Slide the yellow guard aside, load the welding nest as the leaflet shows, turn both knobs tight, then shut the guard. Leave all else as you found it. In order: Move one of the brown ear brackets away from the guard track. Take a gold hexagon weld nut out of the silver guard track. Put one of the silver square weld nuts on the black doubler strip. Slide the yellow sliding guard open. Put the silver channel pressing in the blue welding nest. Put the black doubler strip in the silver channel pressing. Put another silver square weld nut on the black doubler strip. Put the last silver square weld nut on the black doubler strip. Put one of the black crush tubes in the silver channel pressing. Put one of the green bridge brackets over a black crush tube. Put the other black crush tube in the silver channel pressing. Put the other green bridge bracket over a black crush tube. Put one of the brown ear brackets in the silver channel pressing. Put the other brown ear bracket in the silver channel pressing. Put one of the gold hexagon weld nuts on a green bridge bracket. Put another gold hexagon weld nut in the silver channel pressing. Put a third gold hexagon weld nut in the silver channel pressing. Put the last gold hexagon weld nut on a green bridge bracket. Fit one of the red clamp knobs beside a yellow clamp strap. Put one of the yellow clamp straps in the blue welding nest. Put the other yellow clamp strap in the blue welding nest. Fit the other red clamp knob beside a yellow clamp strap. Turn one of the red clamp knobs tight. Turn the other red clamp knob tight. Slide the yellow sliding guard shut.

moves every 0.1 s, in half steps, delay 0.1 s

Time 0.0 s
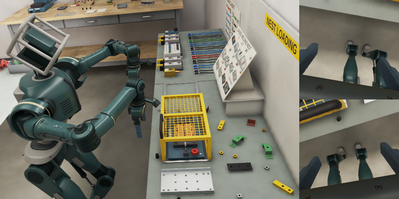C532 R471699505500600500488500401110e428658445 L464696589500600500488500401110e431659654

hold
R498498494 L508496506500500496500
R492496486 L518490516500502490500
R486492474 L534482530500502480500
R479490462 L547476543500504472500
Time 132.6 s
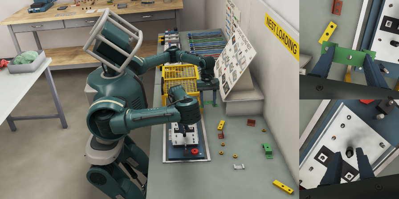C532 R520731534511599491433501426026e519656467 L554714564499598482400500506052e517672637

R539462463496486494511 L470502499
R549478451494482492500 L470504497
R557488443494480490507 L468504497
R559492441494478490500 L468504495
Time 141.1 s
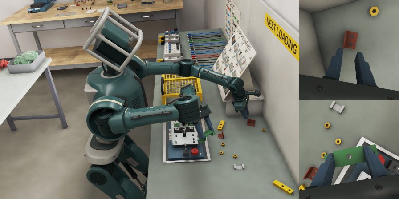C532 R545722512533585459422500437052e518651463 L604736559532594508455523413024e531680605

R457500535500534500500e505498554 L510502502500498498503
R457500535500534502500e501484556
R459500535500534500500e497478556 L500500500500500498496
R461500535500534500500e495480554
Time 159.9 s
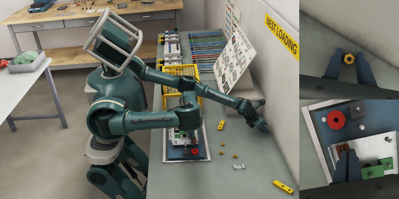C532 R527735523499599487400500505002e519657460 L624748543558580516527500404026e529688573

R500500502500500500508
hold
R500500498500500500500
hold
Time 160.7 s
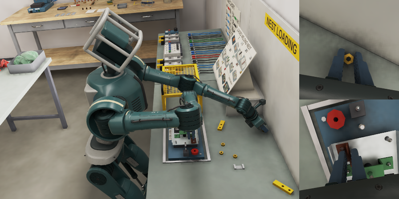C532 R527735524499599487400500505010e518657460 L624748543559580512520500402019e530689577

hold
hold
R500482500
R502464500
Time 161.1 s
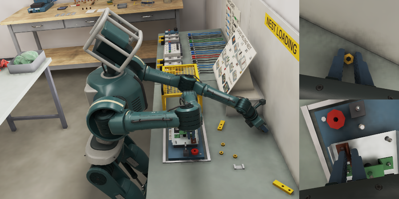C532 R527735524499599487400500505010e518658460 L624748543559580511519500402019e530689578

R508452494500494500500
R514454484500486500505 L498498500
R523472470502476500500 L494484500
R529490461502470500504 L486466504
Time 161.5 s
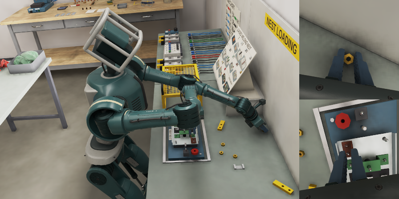C532 R529726522500599487400500498014e517653457 L623747543559580511519500402019e530689578

R531500457500466500500 L470448505
R533502459500466500503 L452440511e508480584
R531502461502466500500 L434446517500502500500
R531502459502466500505 L422458521500504502500
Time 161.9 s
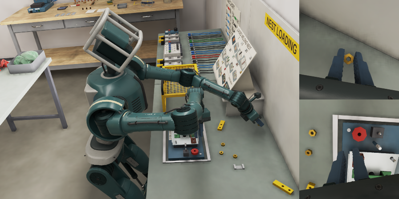C532 R536726513503599489403500474017e515653450 L616736545560579511519500402019e531687590

R531502459502464500500 L416470524500506502500
R533502461500466500500 L417472526500506502500
R539504465500466500500 L415474526500504502500
R545508473500466500504 L413474526500504502500e481490564
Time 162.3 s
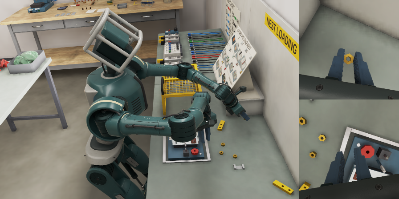C532 R541726506505599491411500454019e512654442 L601730549560579508515499401019e529686609

R550514483500464498500 L414474524500504500500
R556520491498464498500 L416472522
R558524495498466498500 L416478522500494502500
R560524497498466498504 L416482522500486502500e492496524
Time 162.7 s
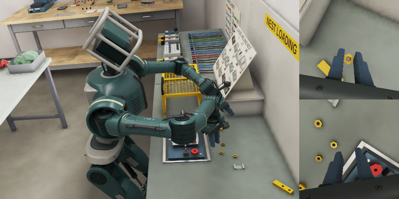C532 R553729501508599492428500431023e512657442 L581724554561579507512499401019e525684621

R560524499498466498500e512514524 L410488520502476502500
R560522499498464498500 L406492520502468502500
R560520499500466496500 L406492518500464502500e504500486
R556524497500468498500 L406494514500464502500e512482480
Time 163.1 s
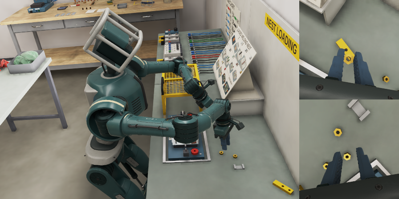C532 R566734501511599493447500415027e515660447 L562721559558580518530499405019e524685624

R546528499500478498500 L410496508500464500500e523464472
R530532499498490498505 L414500506500464500500e529444463
R516520500 L420502500500464502500e531426453
L426502497502464502500e529424443
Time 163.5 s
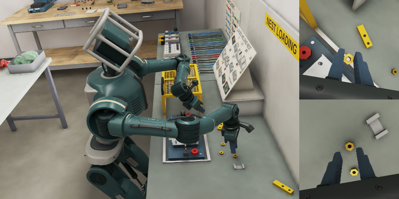C532 R574740501513599494459500409027e517665451 L544720561552580531552499415019e527678619

L428504495502464502500e523438434
R498500500500500500505e502498500 L428504495500464502500e517454436
L432508495500464502500
R500500500 L440514495500468502500
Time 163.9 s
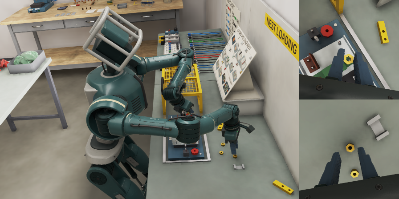C532 R574740501513599494459500409032e517665452 L531721560544580542570499428019e532665607

L460526495500480500500e505482456
L480534498500492500500
R500498500500500500503 L494524500
hold
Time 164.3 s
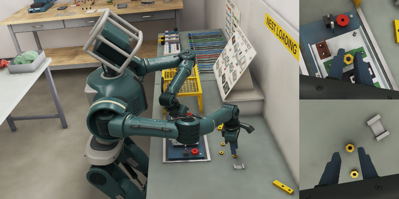C532 R574740501513599494459500409033e517666452 L522727559536580548580500440019e534663598

R500500500500500500494
hold
hold
hold
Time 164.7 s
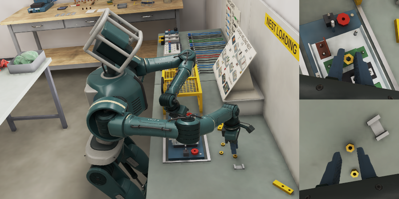C532 R574740501513599494459500409029e517666452 L522727559536580548580500440019e534664598

hold
R500504500 L500500498
R502508500500502500500 L502502496
R502514498 L502504496
R502516498500502500500 L500506498
R502518498 L500508500
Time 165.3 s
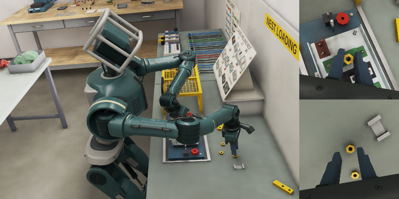C532 R575742501513599494458500409029e517667452 L522727559536580548580500440019e534664598

R502518498500502500503 L500510500
R502518496e500506502 L500514500e500516502
R502518496500502500496 L500516500
R502518498500502500500 L500518502
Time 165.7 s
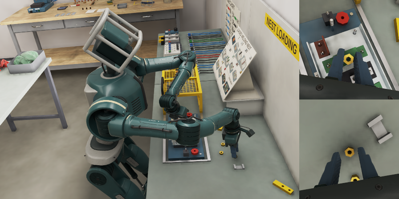C532 R575745500513599494457500410032e517668453 L522728558537579548580500440019e534665597

R502518498500502500500 L500518502
R504514498500502500500 L500518502
R504510498 L500516502
L498514502
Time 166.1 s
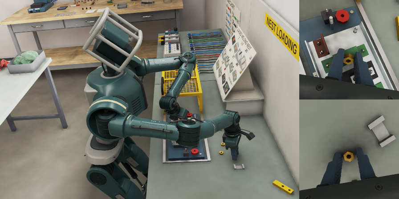C532 R575749500513599494456500410027e517670453 L522730558537579548580499440019e534667597

hold
hold
R502502500500502500472 L500504500e500512506
R502502500500504500500 L500500498
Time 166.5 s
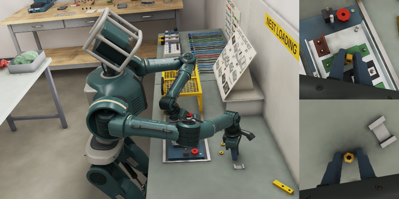C532 R575749500512599494455500410027e517670454 L522731558537580548580499440017e534668597

R500502500500504500500 L500490496
L498480496e500498500
L498476496
L500476498
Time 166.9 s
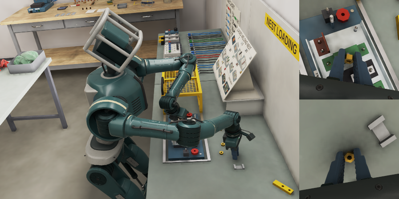C532 R575749500512599494454500411018e517670454 L521729557536580548580500440017e534669597

L500478500e500478496
L500484500
L500490500
hold
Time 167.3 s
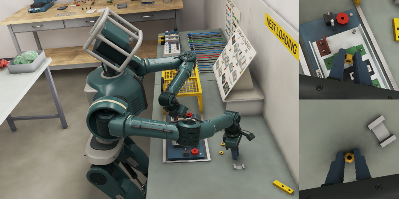C532 R575749500512599494453500411018e517670454 L521725557536580548580500440017e534666597

L500500500
hold
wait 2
L500500500496504504500e500490512
L500500500492506508500e498478520
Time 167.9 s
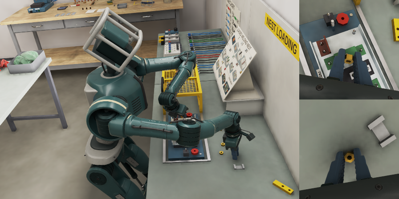C532 R575749500512599494453500411018e517670454 L521724557536580548580500440017e534665597

L500502502488508514500e495468536
R500500500 L502504504484510520500e489466548
R500484500 L504502504482514522500e487464558
R496466502 L502502502482514520500
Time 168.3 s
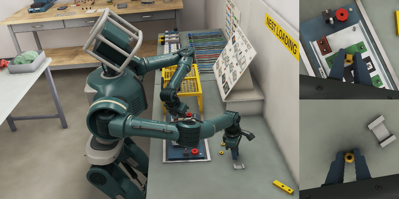C532 R575749500512599494454500411018e517671454 L521725558531587539576502435017e533660604

R486444504500498500500 L500502502482512520500
R472436505500496500500 L500502502482512520500
R454438513500490500500 L502502504480512520500
R436452521500486500500 L502502502480514520500
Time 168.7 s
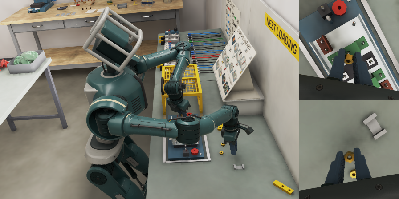C532 R573741500513599494454500411018e516664450 L522725558522594526570503429017e529658616

R426462525500484502500 L500502502482514522500
R424464523500484502500 L500502502482512520500e475522548
R424462519500484502500 L500502502482512520500
R424462517500484500500 L500502502482512520500
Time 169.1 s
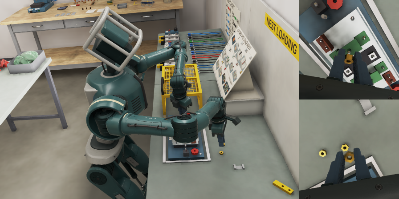C532 R558730505513599495465500406018e514657444 L522726558508599509562502421017e524661628

R422470523500486502500 L500504500482514520500
R421478528500486502500 L500504498482514520500
R419490536500486502500 L500504498482512520500
R417500538500486500500 L498504498482512520500
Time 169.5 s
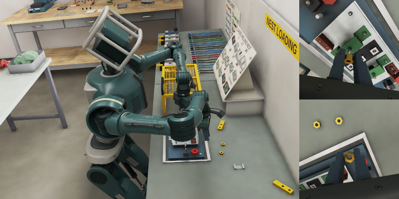C532 R544724508514599497474500404018e512652441 L522726559496600497555500416017e519665636

R417504536500488500500 L498502498482512520500
R419504534500488500500 L498502498482512522500
R421504532500488502500 L500502498482512522500
R423510531500488502500e509496528 L500502498482514520500
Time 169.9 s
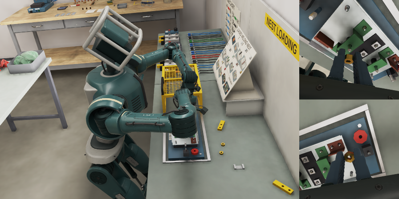C532 R525724516514599498484500401018e513651445 L521727558479596483547495412017e515668640

R436528525502492502500 L500502498482514520500e492518510
R450544519500494500500 L498502498482512520500
R470548513 L500508498488508514500
R482544510 L500516500492506508500
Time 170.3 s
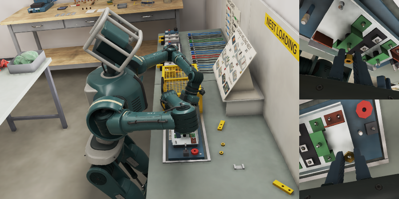C532 R511729522514599499490500400018e516653451 L521727558464589473539489409017e514671642

R494524504 L500512500
R498508500
hold
hold
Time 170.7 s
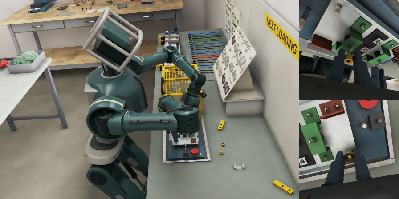C532 R509734523514599499491500400018e517656454 L521729558460587471537487408017e513673642

R500500498
R500500496 L498502500500500502500
L498502498
R500504498 L500504498
R500506498 L500504500
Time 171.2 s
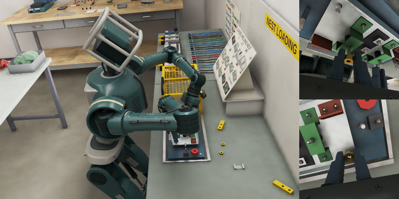C532 R509735522514599499491500400018e517656453 L521729558459587471537487408017e513674642

R500506498 L500506500
R500506500 L500504500
R500508502 L500504500
R500508502 L500504500
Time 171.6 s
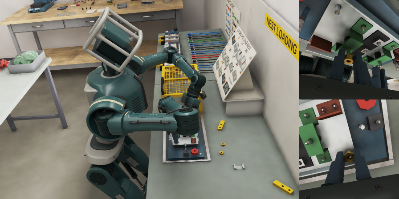C532 R509736522514599499491500400018e517657453 L521730557459587471537487408017e513674642

R500508500 L500506500
R500508500 L500506500
R500510500 L500506500
R500510500 L498506500
